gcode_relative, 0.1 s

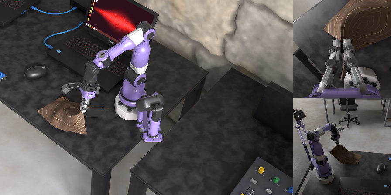R 221 137 904, 15 9 -98, 30 -95 -4, 3. Camera 287 1290 2234, -18 -66 -73, -98 13 12

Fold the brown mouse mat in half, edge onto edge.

G91 G1 X-0.3 Y0.3 Z-0.5 A0.0 B0.0 C0.0 S0.0
